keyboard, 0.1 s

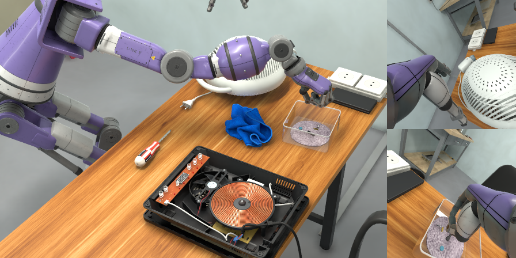R 329 1037 1386, 9 100 -1, 91 -9 -42, 0, tips 18 39 106, 19 52 108, 7 45 64, -10 42 58. L 78 880 1735, 0 100 0, -98 0 -19, 96, tips 15 12 123, 21 -106 124, 4 -106 125, -13 -107 122. Camera 1115, -2 62 78, 100 4 0

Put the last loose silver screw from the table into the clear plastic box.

R> f4
